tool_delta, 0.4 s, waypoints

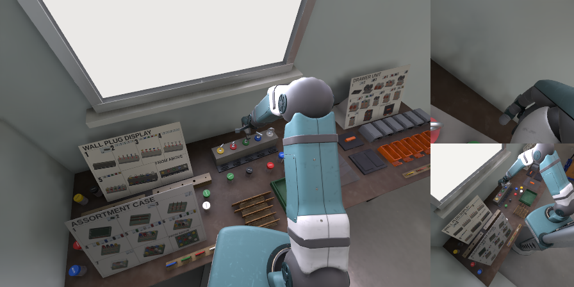R 156 768 602, 8 99 -9, -14 10 98, 34, tips 15 13 124, 15 80 125, 6 44 74. Base. Camera 910, 0 82 58, 100 0 0

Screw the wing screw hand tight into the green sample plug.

R493477497488492494500t500500500i500500500m500500500 B500500500
